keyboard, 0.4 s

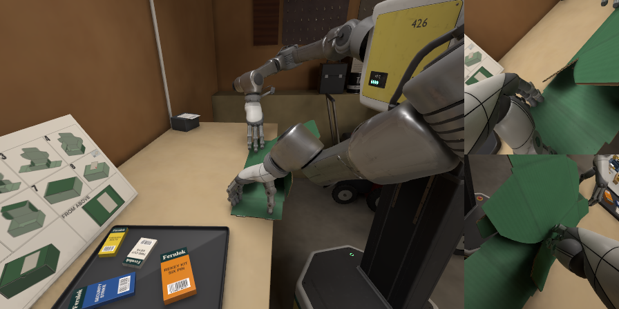R 92 352 910, 1 96 28, -3 29 -96, 38, tips 31 105 101, 30 156 103, 5 162 115, -19 156 105. L 44 395 510, -1 100 1, 86 2 -52, 84, tips 10 -1 134, 25 -101 136, 7 -102 135, -11 -101 132. Camera 1263, -2 43 90, 100 4 0

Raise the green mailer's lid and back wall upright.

R> x3 index -1 -2 1 L> x15
